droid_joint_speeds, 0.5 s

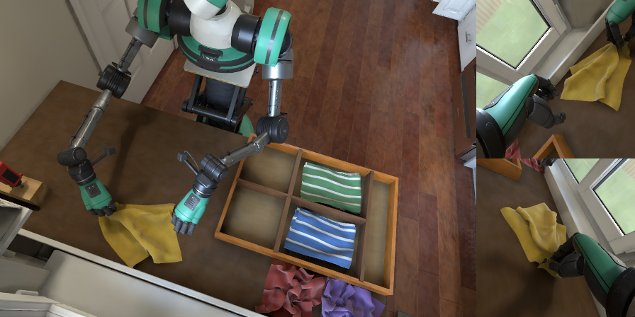R joints 62 19 -29 56 61 -68 -42, 686 -157 787, 4 5 -100, 64 77 6, 0, tips 15 39 125, 19 53 126, 4 51 125, -13 47 121, -27 49 109. L joints 55 16 -26 86 28 -77 7, 663 113 869, 8 -2 -100, -94 33 -8, 40, tips 15 -19 125, 21 -74 125, 4 -74 125, -12 -75 122, -28 -77 109. Torso joints 190. Base. Camera 885 285 1764, -47 -8 -88, -30 95 7

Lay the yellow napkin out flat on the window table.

[-0.01, 0.01, 0.01, 0.01, 0.01, 0.00, -0.01, 1.00, 0.000, 0.000, 0.000, 0.000, 0.000, 0.000, 0.000, 0.000, 0.000, 0.000, 0.000, 0.000, 0.000, 0.000, 0.000, 0.00, -0.01, -0.01, 0.00, -0.01, -0.01, 0.01, 0.58, 0.000, 0.000, 0.000, 0.000, 0.000, 0.000, 0.000, 0.000, 0.000, 0.000, 0.000, 0.000, 0.000, 0.000, 0.000, 0.000, 0.000, -0.004, 0.000]
